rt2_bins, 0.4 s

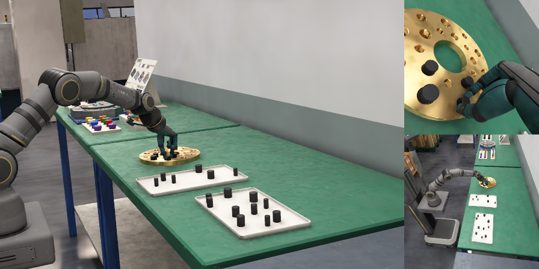R 599 274 29, 0 0 -100, 92 38 0, 5, tips 13 26 104, 13 48 106, 6 38 53. Base. Camera 71 -1336 441, 37 91 -20, 92 -38 -5

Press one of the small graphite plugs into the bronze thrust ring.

0 129 128 132 128 128 128 255 128 123 129 128 133 130 128 128 128 128 128 128
